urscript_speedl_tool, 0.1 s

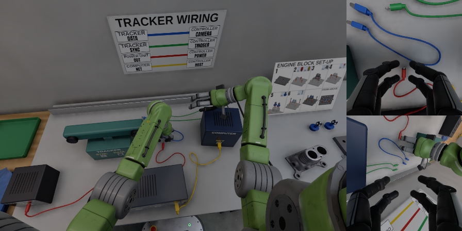R 103 584 467, -73 64 23, -68 -66 -31, 59, tips 18 -38 147, 18 38 147, -18 21 147, -18 -21 147. L -53 764 402, 0 99 11, 100 0 -1, 20, tips 18 18 146, 18 -18 147, -18 -17 146, -18 17 147. Base. Head -6 55. Camera 1671, 0 82 57, 100 0 0

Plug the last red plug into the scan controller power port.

speedl(in_tool([0.000, 0.000, 0.000, 0.00, 0.00, 0.00]), a=5) # right
rq_move(134) # right
set_thumb([0.000, 0.000, 0.000]) # right
set_index([0.000, 0.000, 0.000]) # right
set_middle([0.000, 0.000, 0.000]) # right
set_ring([0.000, 0.000, 0.000]) # right
speedl(in_tool([-0.010, -0.002, 0.048, 0.00, 0.00, 0.00]), a=5) # left
rq_move(215) # left
set_thumb([0.000, 0.000, 0.000]) # left
set_index([0.000, 0.000, 0.000]) # left
set_middle([0.000, 0.000, 0.000]) # left
set_ring([0.000, 0.000, 0.000]) # left
set_base([0.000, 0.000, 0.00])
set_head([0.00, 0.00])
